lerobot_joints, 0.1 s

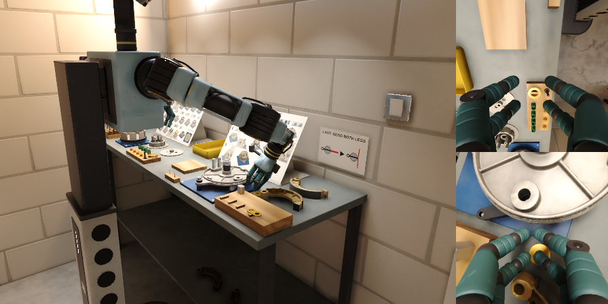R joints 60 40 -84 77 98 -74 11, 446 -157 37, -29 35 -89, 92 36 -16, 2, tips 19 -9 132, 19 9 131, -19 10 131, -19 -10 132. L joints 82 99 -89 140 -95 85 -137, 303 335 200, -1 0 -100, -100 -3 0, 32, tips 19 24 131, 19 -24 131, -19 -24 131, -19 23 131. Torso joints 811. Base. Camera -319 -1090 527, 55 79 -29, 82 -57 0
{"right_j1.pos": 60.0, "right_j2.pos": 40.4, "right_j3.pos": -84.1, "right_j4.pos": 77.2, "right_j5.pos": 98.2, "right_j6.pos": -74.2, "right_j7.pos": 10.9, "right_grip.pos": 2, "right_thumb_x.pos": 18.6, "right_thumb_y.pos": -9.2, "right_thumb_z.pos": 131.5, "right_index_x.pos": 18.6, "right_index_y.pos": 9.4, "right_index_z.pos": 131.0, "right_middle_x.pos": -18.6, "right_middle_y.pos": 9.6, "right_middle_z.pos": 131.3, "right_ring_x.pos": -18.6, "right_ring_y.pos": -9.7, "right_ring_z.pos": 131.6, "left_j1.pos": 82.1, "left_j2.pos": 99.1, "left_j3.pos": -89.1, "left_j4.pos": 140.0, "left_j5.pos": -94.6, "left_j6.pos": 84.9, "left_j7.pos": -137.4, "left_grip.pos": 28, "left_thumb_x.pos": 18.9, "left_thumb_y.pos": 23.8, "left_thumb_z.pos": 131.2, "left_index_x.pos": 18.6, "left_index_y.pos": -24.1, "left_index_z.pos": 131.4, "left_middle_x.pos": -18.6, "left_middle_y.pos": -23.6, "left_middle_z.pos": 130.7, "left_ring_x.pos": -18.6, "left_ring_y.pos": 23.4, "left_ring_z.pos": 131.0, "t1.pos": 811.2, "forward.pos": 0.0, "left.pos": 0.0, "turn_left.pos": 0.0}

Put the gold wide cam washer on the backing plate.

{"right_j1.pos": 59.5, "right_j2.pos": 39.9, "right_j3.pos": -84.2, "right_j4.pos": 76.3, "right_j5.pos": 98.0, "right_j6.pos": -73.7, "right_j7.pos": 10.4, "right_grip.pos": 2, "right_thumb_x.pos": 18.6, "right_thumb_y.pos": -9.1, "right_thumb_z.pos": 131.5, "right_index_x.pos": 18.6, "right_index_y.pos": 9.3, "right_index_z.pos": 131.1, "right_middle_x.pos": -18.6, "right_middle_y.pos": 10.2, "right_middle_z.pos": 131.3, "right_ring_x.pos": -18.6, "right_ring_y.pos": -9.6, "right_ring_z.pos": 131.6, "left_j1.pos": 82.1, "left_j2.pos": 99.1, "left_j3.pos": -89.1, "left_j4.pos": 140.1, "left_j5.pos": -94.6, "left_j6.pos": 84.9, "left_j7.pos": -137.4, "left_grip.pos": 28, "left_thumb_x.pos": 18.4, "left_thumb_y.pos": 24.4, "left_thumb_z.pos": 131.1, "left_index_x.pos": 18.6, "left_index_y.pos": -24.0, "left_index_z.pos": 131.4, "left_middle_x.pos": -18.6, "left_middle_y.pos": -24.2, "left_middle_z.pos": 130.8, "left_ring_x.pos": -18.6, "left_ring_y.pos": 23.9, "left_ring_z.pos": 131.1, "t1.pos": 811.2, "forward.pos": -0.1, "left.pos": -0.2, "turn_left.pos": 0.0}
